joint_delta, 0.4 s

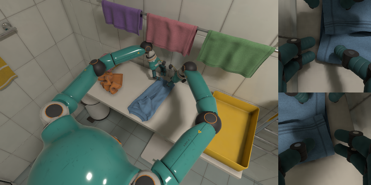R joints 115 42 -78 60 -75 63 -132, 688 -14 904, 21 42 -88, 98 -15 16, 26, tips 0 -22 145, 12 21 146, -12 21 146. L joints 107 41 -60 54 -84 77 -147, 693 63 903, 14 -42 -89, -99 0 -16, 26, tips 0 22 146, 12 -21 147, -12 -21 146. Torso joints 383. Base. Camera 35 -254 1667, 48 37 -79, 58 -81 -2

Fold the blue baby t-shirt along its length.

R489432524340558585380501t500500500i500501500m500500500 L529420498317532565391501t500499500i500501500m500501500 B500500500
